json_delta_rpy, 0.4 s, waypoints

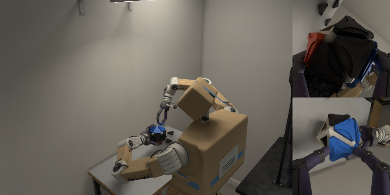R 460 -145 236, -14 64 -75, -8 75 66, 42, tips 0 -29 146, 0 30 146. L 446 -83 169, 7 -97 -21, 64 -12 76, 115, tips 0 65 148, 0 -67 148. Base. Camera -529 935 1020, 67 -64 -38, -71 -70 -5

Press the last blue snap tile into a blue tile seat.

{"right": {"position": {"x": -0.9, "y": 0.2, "z": -1.4}, "rotation": {"roll": 0.0, "pitch": 0.0, "yaw": -0.1}, "grip": 0.22, "thumb": {"thumb_x": 0.0, "thumb_y": 9.0, "thumb_z": -2.0}, "index": {"index_x": 0.0, "index_y": -12.5, "index_z": -2.6}}, "left": {"position": {"x": 0.3, "y": 0.0, "z": 0.4}, "grip": 0.80, "thumb": {"thumb_x": 0.0, "thumb_y": -30.1, "thumb_z": 2.2}, "index": {"index_x": 0.0, "index_y": 47.0, "index_z": 3.0}}, "base": {"forward": 0.1, "left": 0.0, "turn_left": 0.0}}
